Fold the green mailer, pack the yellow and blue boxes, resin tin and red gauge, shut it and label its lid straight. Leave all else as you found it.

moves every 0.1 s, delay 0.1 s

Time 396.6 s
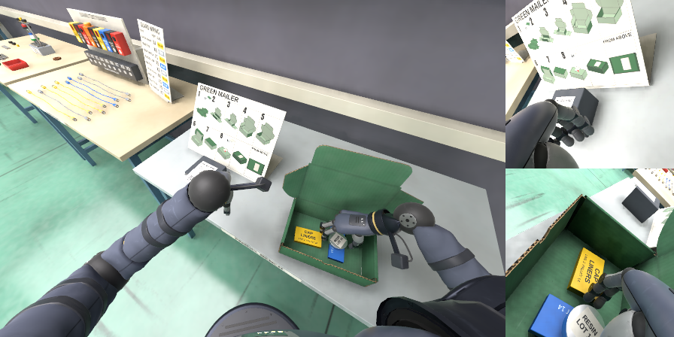C548 R567648308502600499409502542071t515503625i524589625m506590625r490542559l478540554e615605228 L481617326500600500514500401062t515492624i521415626m504415625r487414622l472412609e421613277 E490548

hold
Rr500501503l500500503
Rr500500502
Rr500500502l500500501
hold
Rt500498500i500503500m500502500
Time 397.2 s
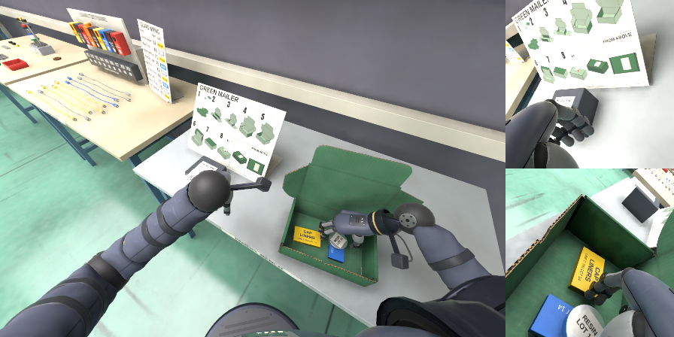C548 R567648308502600499409502542074t515502625i524590625m506591625r490541565l478539559e615605228 L481617326500600500514500401062t515492624i521415626m504415625r487414622l472412609e421613277 E490548

R500494499500499500500
R500486499t500499500
R500476499
R499468498
R500464495
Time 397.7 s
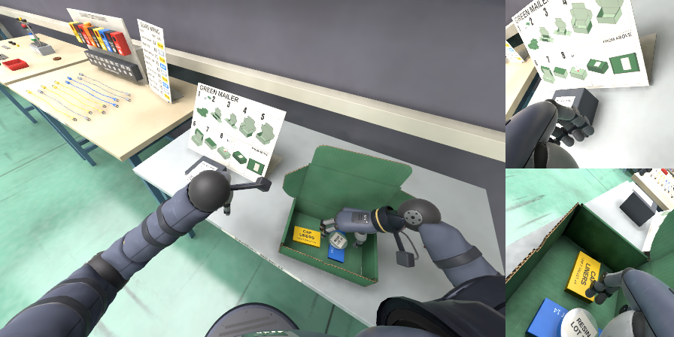C548 R567640308502600499409502541078t515500625i524593625m506593625r490541566l478539559e618602229 L481617326500600500514500401062t515492624i521415626m504415625r487414622l472412609e421613277 E490548

R500465492
R500471490
R500479490
R500488493500499500500
hold
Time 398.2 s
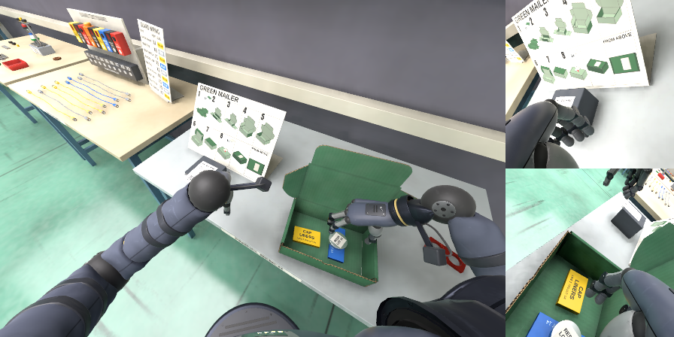C548 R567625303502600499409502541078t515500625i524593625m506593625r490541566l478539559e620599228 L481617326500600500514500401062t515492624i521415626m504415625r487414622l472412609e421613277 E490548

R500500500500500500500
R500500500
hold
L499500500
B500500498
R501500499 L498500500 B499500496
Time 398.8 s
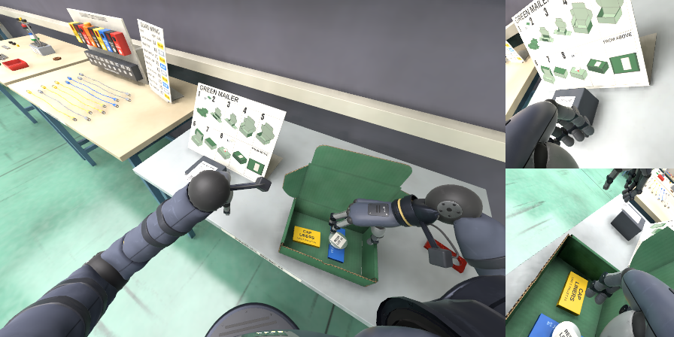C548 R567625303502600499409502540078t515500625i524593625m506593625r490541566l478539559e620599228 L481617326500600500514500401062t515492624i521415626m504415625r487414622l472412609e421613277 E490548

R502500498500501500500 L498500501500499500500 B498500494
R502500498 L497500501 B498500492
R503500498 L496499501500499500500 B498500491
R503500498500501500500 L495500501500499500500 B498500490
L493500501500498500500 B497500488
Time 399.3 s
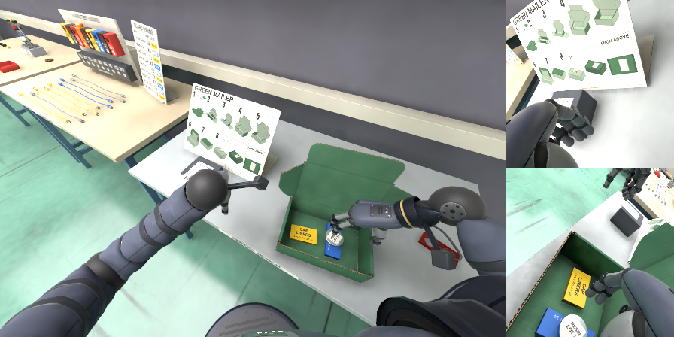C548 R568625302502600499409502542078t515500625i524593625m506593625r490541566l478539559e619599225 L479617327500600500516500401062t515492624i521415626m504415625r487414622l472412609e420613277 E490548

R501500498 L492500501500498500500 B497500486
R502500498500501500500 L491499501500498500500 B497500485
R502500498 L490500501500497500500 B496500484
R502500499 L488500502500497500500 B496500482
R502500498 L487500501500497500500 B496500481
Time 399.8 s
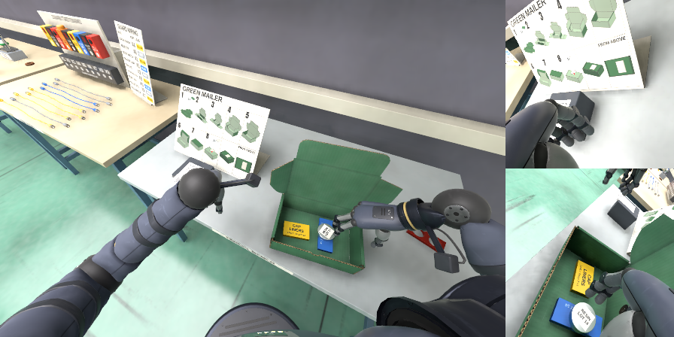C548 R569625301502600499410502543078t515500625i524593625m506593625r490541566l478539559e618599224 L474617328500600500520500402062t515492624i521415626m504415625r487414622l472412609e417613275 E490548

R502500498500501500500 L486500501500497500500 B495500480
L485500500500496500500 B495500479
R501499499 L485500500500496500500 B495500478
L484500500500496500500 B495500478
R501500499 L483500500500496500500 B495500477
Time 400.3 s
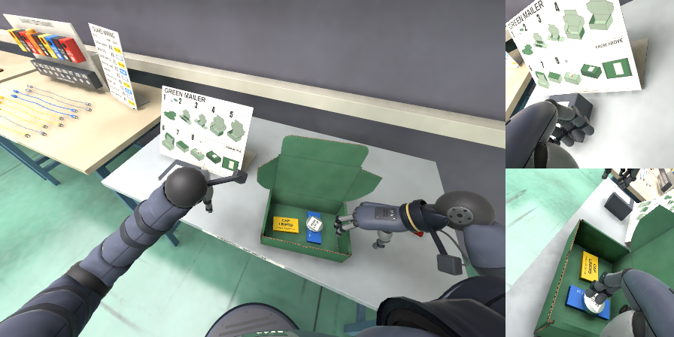C548 R570625301502600499410502544078t515500625i524593625m506593625r490541566l478539559e618599223 L465617328501600500527500404062t515492624i521415626m504415625r487414622l472412609e412613272 E490548

R501500499 L482500499500496500500 B494500477
R501500499 L482500499500495500500 B494500476
R501500499500501500500 L482500498500495500500e487496495 B494500476
L482500499500495501500 B495500475
R500500500 L481500499500495501500 B494500476
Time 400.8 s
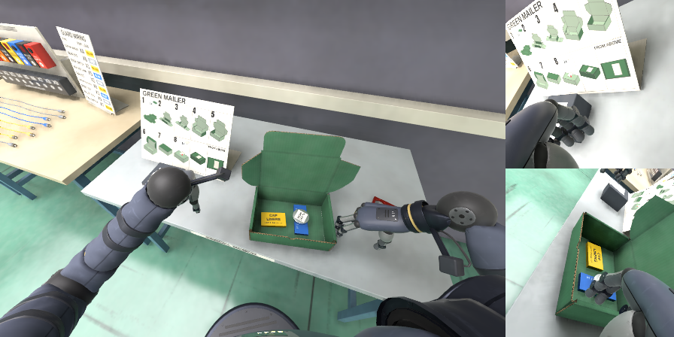C548 R570625300501600499410502544078t515500625i524593625m506593625r490541566l478539559e617599222 L456617328500600501535501406062t515492624i521415626m504415625r487414622l472412609e406612269 E490548

L481500497500495500500 B494500476
L481499496500495500500 B494500476
L481499496500496500500 B495500476
L481501497500496500500 B495500476
R499500501 L482501497500495500500 B495500477
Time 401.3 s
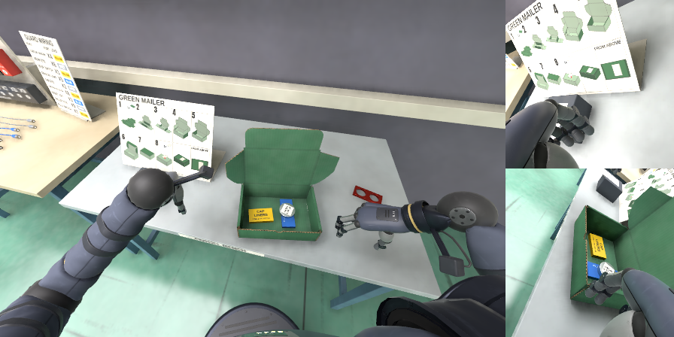C548 R570625300501600499410502544078t515500625i524593625m506593625r490541566l478539559e617599222 L445617326500600501543500410062t515492624i521415626m504415625r487414622l472412609e400612264 E490548

L482500496500495500500e488496491 B495500478
R499500501 L482499494500495500500 B495500479
R499500501500499499500 L483500494500495500500 B495500480
R499500501 L484500495500496500500 B495500481
R499499501 L485500495500496500500 B495500482
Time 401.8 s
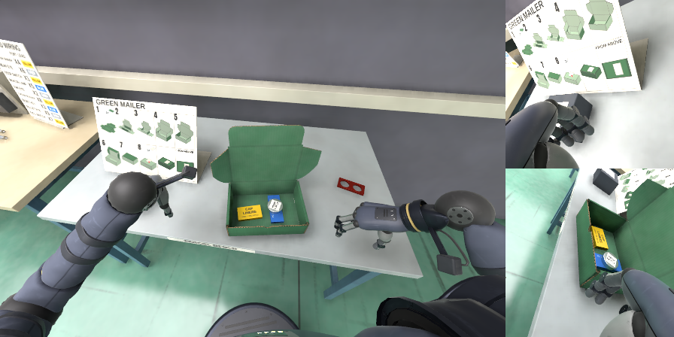C548 R570625301502600499410502544078t515500625i524593625m506593625r490541566l478539559e618599223 L436617323501600501551501414062t515492624i521415626m504415625r487414622l472412609e394610258 E490548

R498499501 L486500495499496500500 B496500483
L486500495500497501500 B497500484
R498500501500499500500 L487500495500497501500 B497500485
R498500502 L488500495500497500500 B497500487
R498500502 L489500495500497500500 B497500489
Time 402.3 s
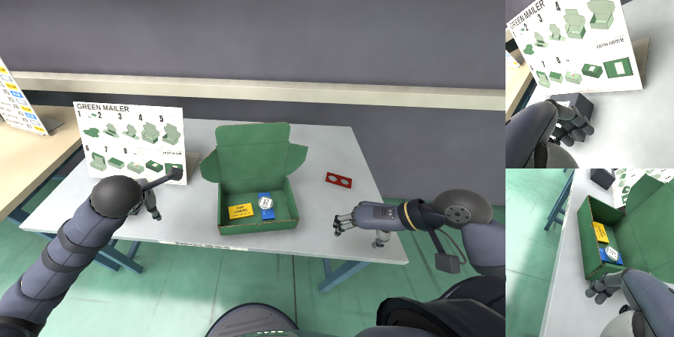C548 R569625301502600499410502543078t515500625i524593625m506593625r490541566l478539559e619599224 L429617321500600501557500418062t515492624i521415626m504415625r487414622l472412609e390609253 E490548

R498500502500499500500 L490500495500497500500 B497500491
R498500502 L491500496500497500500 B498500492
R498500501 L493500496 B499500493
R498500502 L494500497500499500500 B499500495
R498500502500499500500 L495500497500499500500 B499500497
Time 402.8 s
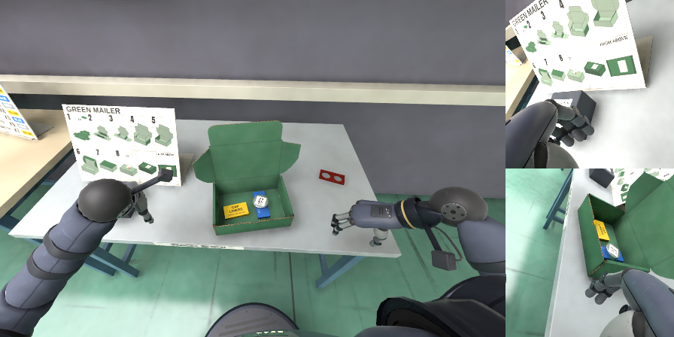C548 R568625302502600499409502542078t515500625i524593625m506593625r490541566l478539559e619599226 L424617318500600501560501420062t515492624i521415626m504415625r487414622l472412609e388609249 E490548

R497500502 L496500497500499500500
L497500498500499500500
R498500501500499500500 L498500499
L499500499500499500500
hold
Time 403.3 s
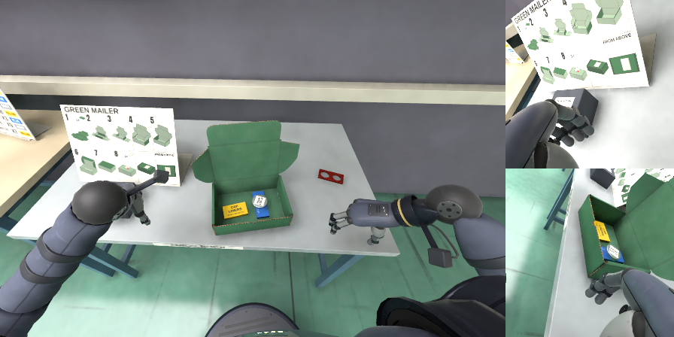C548 R567625303502600499409503540078t515500625i524593625m506593625r490541566l478539559e620598228 L423617317500600501562501421062t515492624i521415626m504415625r487414622l472412609e387609248 E490548

R500500500
hold
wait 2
Rt500498500i498503500m499489498
Rt500494500i495508500m499468487
Rt500490499i493510499m500455464
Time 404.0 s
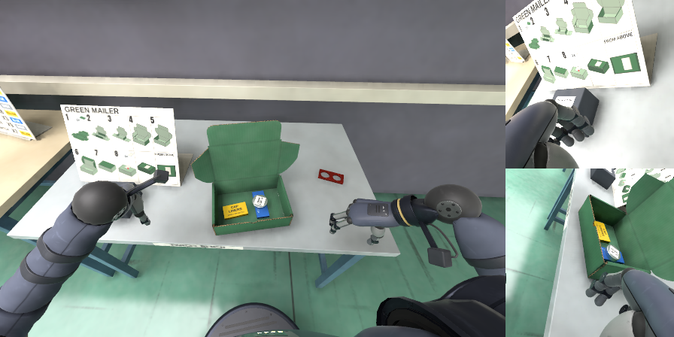C548 R567625303502600499409503540075t515497625i522598626m505578621r490541566l478539559e620598228 L423617317500600501562501421062t515492624i521415626m504415625r487414622l472412609e387609248 E490548

Rt500490498i493508498m501465458
Rm501485469
Rm501496487
Rt500499500m500499494
Rm500500496
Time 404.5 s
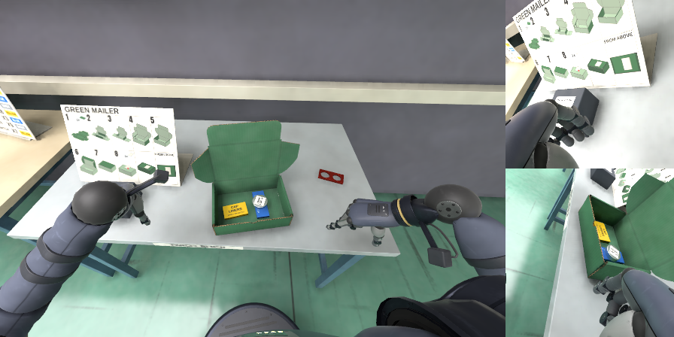C548 R567625303502600499409502540072t515487623i515605624m506543578r490541566l478539559e620598228 L423617317500600501562501421062t515492624i521415626m504415625r487414622l472412609e387609248 E490548

hold
hold
R502501511t500507502i500494502m500500499
R505503523t500512502i500488502
R508505537500499500500i500488501
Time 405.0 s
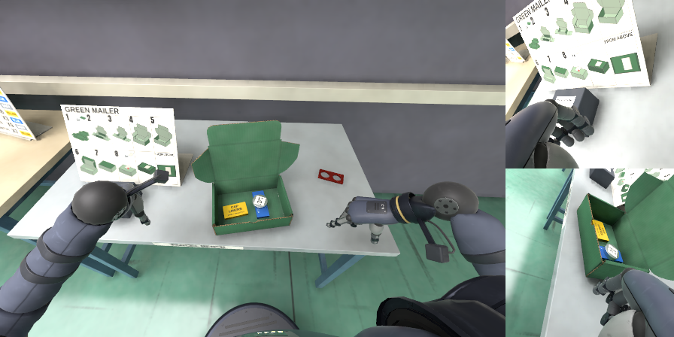C548 R568626310502600499408503540058t515496625i515595626m506544574r490541566l478539559e621598233 L423617317500600501562501421062t515492624i521415626m504415625r487414622l472412609e387609248 E490548

R510506547500498501500t500510499i500490497
R511505551t500509494i500491490
R511505551501499501500t500509490i501488483
R510505550t501511484i501490486
R510505551501499501500t501511487i501490492e491502542
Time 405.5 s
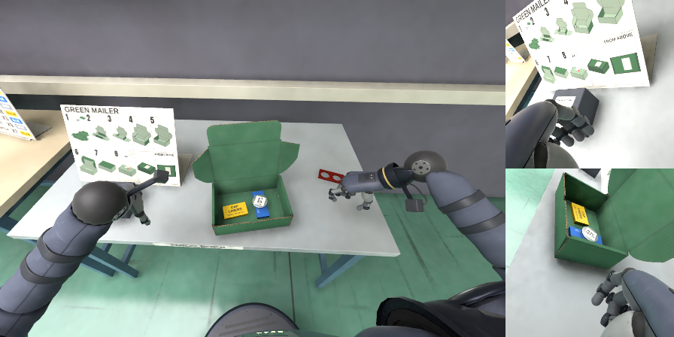C548 R573628334501600499407502538035t516511615i516578610m506544574r490541566l478539559e625593256 L423617317500600501562501421062t515492624i521415626m504415625r487414622l472412609e387609248 E490548

R511506552501498501500t501512492i501490498e485508543
R511506552t501510497i501495500e481508543
R510508550501499500500t500504499i500495500
R509512548i500497500
R508519545501499500500
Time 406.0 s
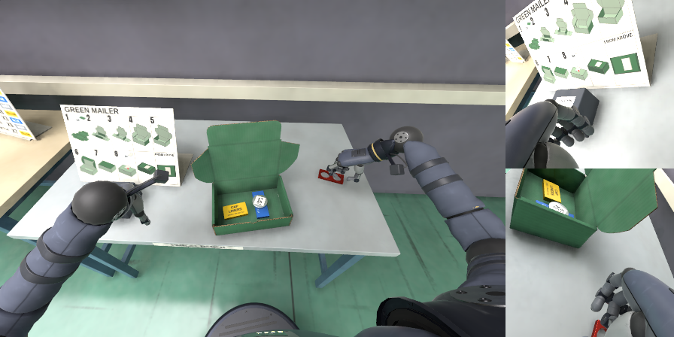C548 R580633362500600499407500536018t517523606i517568608m506543574r490541566l478539559e614596280 L423617317500600501562501421062t515492624i521415626m504415625r487414622l472412609e387609248 E490548

R507524542t500503500
R506523534t500501500
R504518524t500502499i500497499m500500499r500500499
R501510512t501502500i500499500m500500501r500500501
Ri500498499m500501500r500499500
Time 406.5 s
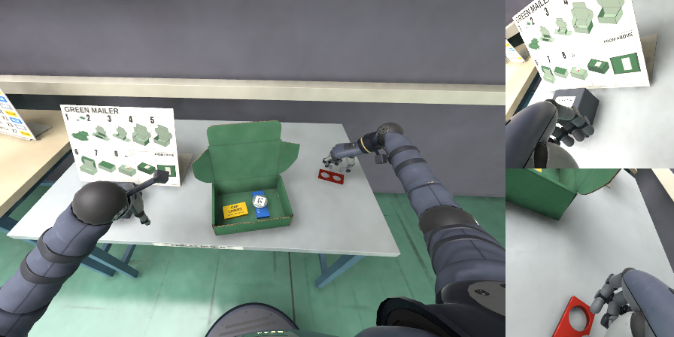C548 R582643377500600499406500535014t517526606i517566608m506543574r490541566l478539559e603596295 L423617317500600501562501421062t515492624i521415626m504415625r487414622l472412609e387609248 E490548

Ri500501500m500500501r500500501
hold
R500500500500501500500t499496500i499505500
R500500500500504500500t498490502i498513502
R500501500500508500500t498487504i498514504
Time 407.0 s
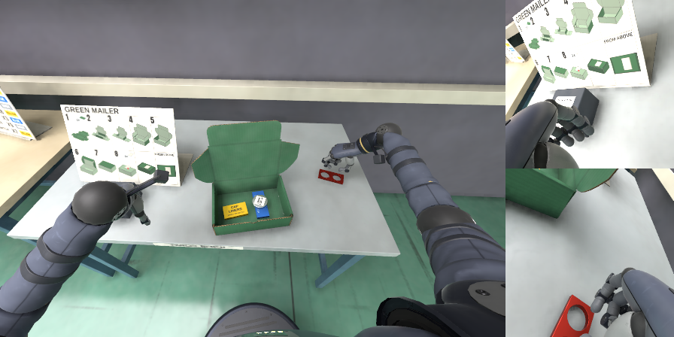C548 R582643377500600500407500537020t517522607i517572608m506543575r490540566l478539559e603597294 L423617317500600501562501421062t515492624i521415626m504415625r487414622l472412609e387609248 E490548

R500501500500513500500
R500502499500517500500t499495502
R500502499501519500500
R500502500501519500500
R500502500500519500500
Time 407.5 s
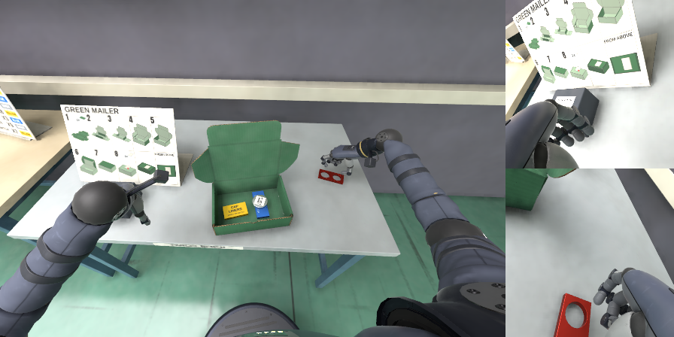C548 R583644377500600500423500564035t515513611i515582611m506543575r490541566l478539559e607600286 L423617317500600501562501421062t515492624i521415626m504415625r487414622l472412609e387609248 E490548

R500502499500519500500
R500502500500519500500
R501502500500519500500
R500502500500518500500
R500502499500518500500
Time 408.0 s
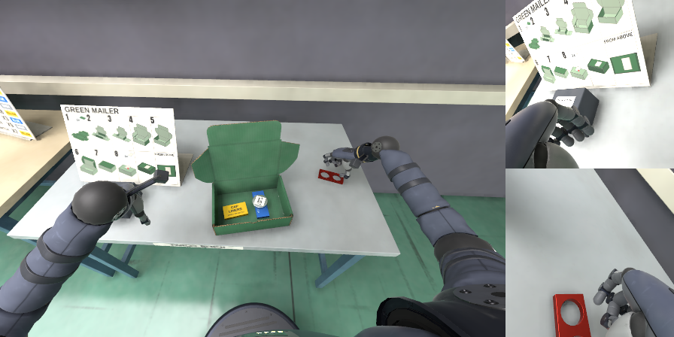C548 R583645377500600500450500587035t515513611i515582611m506543575r490541566l478539559e609603280 L423617317500600501562501421062t515492624i521415626m504415625r487414622l472412609e387609248 E490548

R500502499500519500500
R500502500500519500500
R500502500500519500500
R500502500500519500500
R500503500500519500500
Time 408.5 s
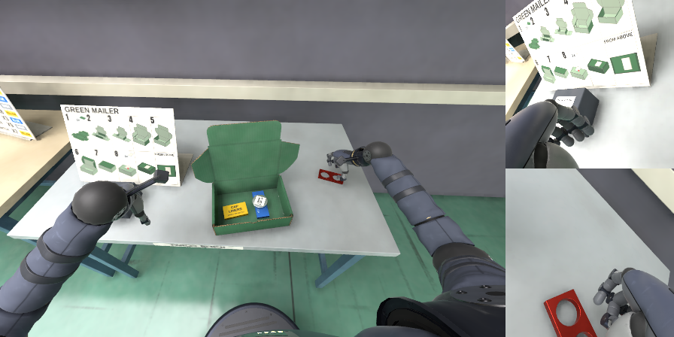C548 R583646377500600500488500599035t515513611i515582611m506543575r490541566l478539559e607606277 L423617317500600501562501421062t515492624i521415626m504415625r487414622l472412609e387609248 E490548

R500503500500519500500
R500502500500518499500
R500502499500518499500
R500502499500519500500
R500502500500518500500
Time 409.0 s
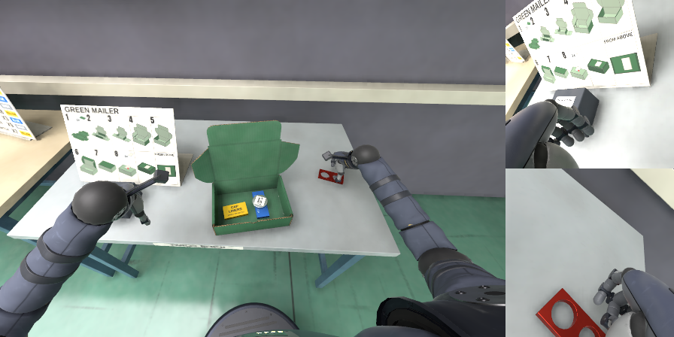C548 R583648377500600500520500598035t515513611i515582611m506543575r490541566l478539559e601612277 L423617317500600501562501421062t515492624i521415626m504415625r487414622l472412609e387609248 E490548

R501501500500515499500
R500501500500511499500
hold
R500500500500501500500
hold
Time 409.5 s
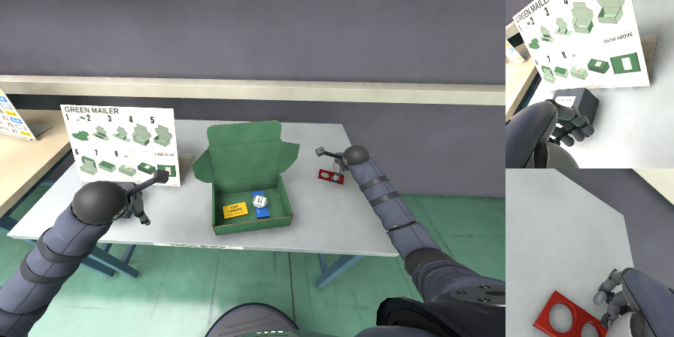C548 R583648377500600500536500593035t515513611i515582611m506543575r490541566l478539559e597614278 L423617317500600501562501421062t515492624i521415626m504415625r487414622l472412609e387609248 E490548

hold
R500505501
R499511502
R499512501
R500509500
R500505500
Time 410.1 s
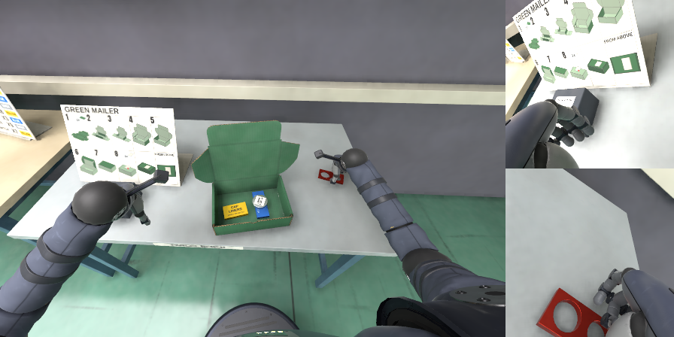C548 R583652378500600500536500593035t515513611i515582611m506543575r490541566l478539559e596615277 L423617317500600501562501421062t515492624i521415626m504415625r487414622l472412609e387609248 E490548

hold
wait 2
R500501500
R500504500
R500506500
R500506500
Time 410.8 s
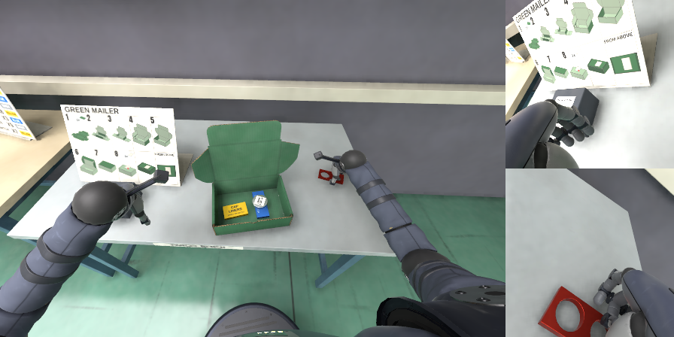C548 R583654378500600500536500593035t515513611i515582611m506543575r490541566l478539559e596615277 L423617317500600501562501421062t515492624i521415626m504415625r487414622l472412609e387609248 E490548

R500505500
R500505499
R500504499
R500500500
Ri500499501
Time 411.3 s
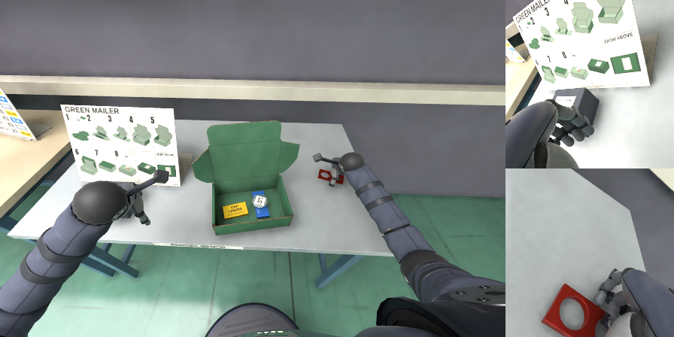C548 R583656378500600500536500593035t515513610i515582611m506543575r490541566l478539559e596616277 L423617317500600501562501421062t515492624i521415626m504415625r487414622l472412609e387609249 E490548

hold
hold
hold
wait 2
R501503499
R501504499
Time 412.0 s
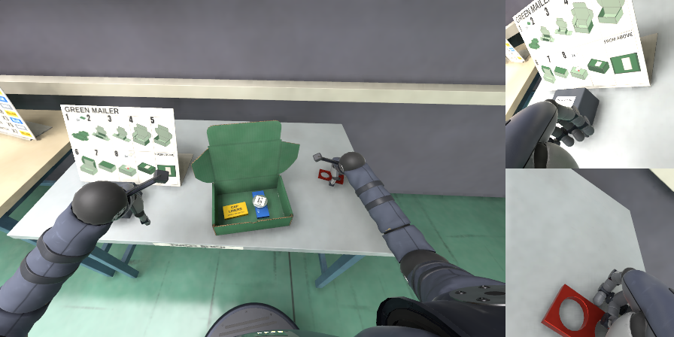C548 R583655378500600501535499594035t515513611i515581612m506543575r490541566l478539559e596616277 L423617317500600501562501421062t515492624i521415626m504415625r487414622l472412609e387609248 E490548

hold
R500503499
Rt500499501
hold
hold
Rt501504496i501495496
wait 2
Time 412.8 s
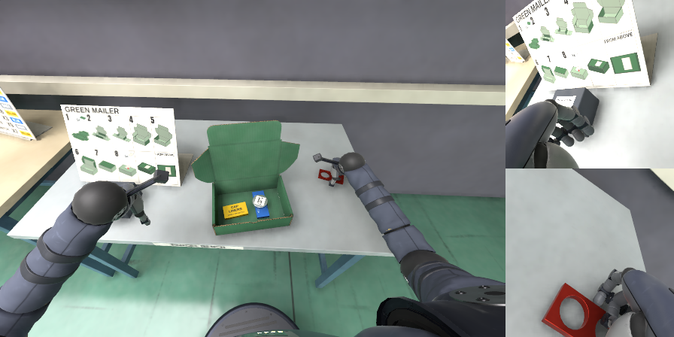C548 R583656377500600500535500593030t516516608i516577609m506543575r490541566l478539559e596616277 L423617317500600501562501421062t515492624i521415626m504415625r487414622l472412609e387609248 E490548

Rt500502499i499502500
R500500500i500499500m500500499r500500499
R500501500t500504500i500496499m500500497r500500497l501500498
R500502500t500505500i501493499
R500503500m500500497r500500497l501500497
R500503500t501507498i501492498m500500497r500500497
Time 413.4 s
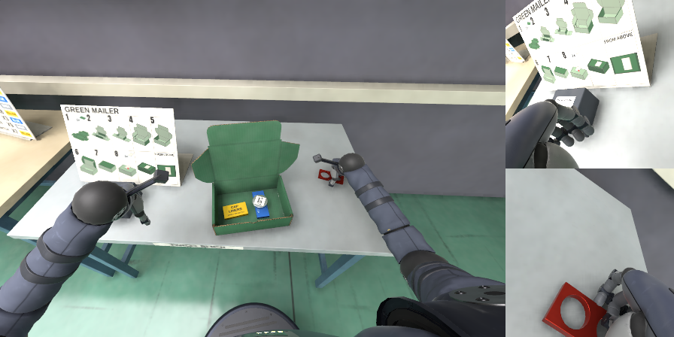C548 R583656378500600500536500593027t516518607i516576608m506543572r490540564l479539557e595616277 L423617317500600501562501421062t515492624i521415626m504415625r487414622l472412609e387609248 E490548

Rm500500497r500500497l500500498
Rm500500497r500500497l500500498
Rm500500497r500500497l500501498
hold
R500501500m500500497r500501497l500501498
R500498500499501500500
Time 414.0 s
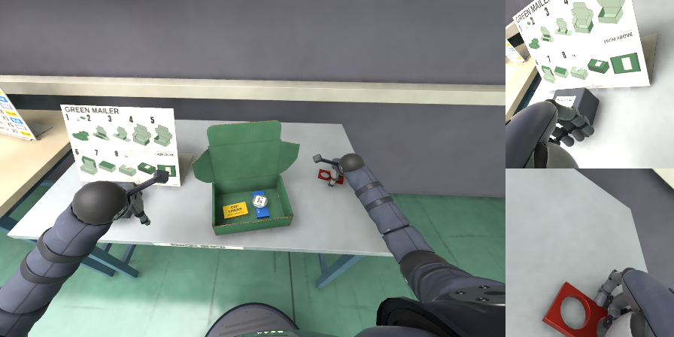C548 R583657378500600500536500593027t516518607i516576607m506543566r490541558l479540553e595616277 L423617317500600501562501421062t515492624i521415626m504415625r487414622l472412609e387609248 E490548

R500494500
R500491500m500501498r499501499l500501499
R500490500
hold
R500497500m500501499r500501499
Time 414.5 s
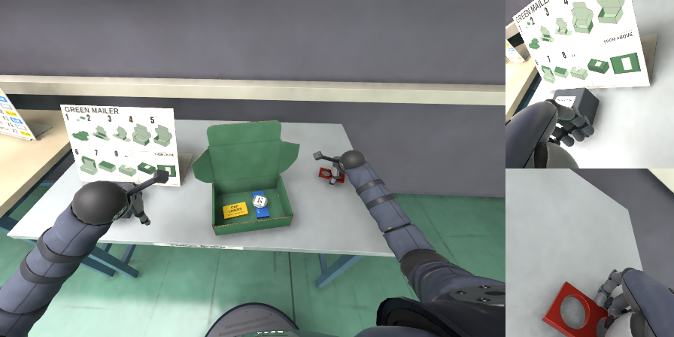C548 R583653378500600500536500593027t517518607i516576608m506545563r490542556l478542551e596615277 L423617317500600501562501421062t515492624i521415626m504415625r487414622l472412609e387609248 E490548

hold
hold
R495496495500498500500
R488492488500496500500
R482488481500494500500
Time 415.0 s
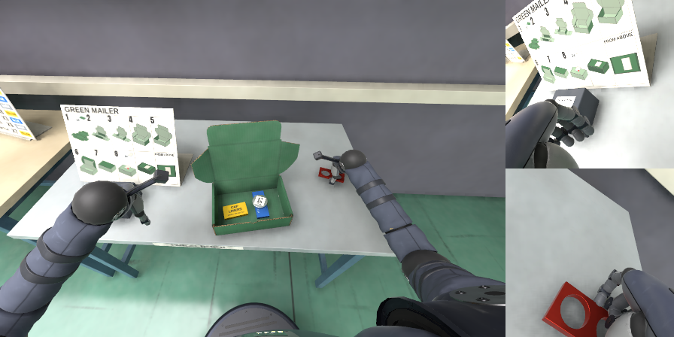C548 R580652375500600500534500594028t517518607i516576608m506545562r490542556l478542551e597615276 L423617317500600501562501421062t515492624i521415626m504415625r487414622l472412609e387609248 E490548

R478485476500493500500
R475483474500492501500
R473483474499491501500
R473483475499491500500
R473483477500491500500
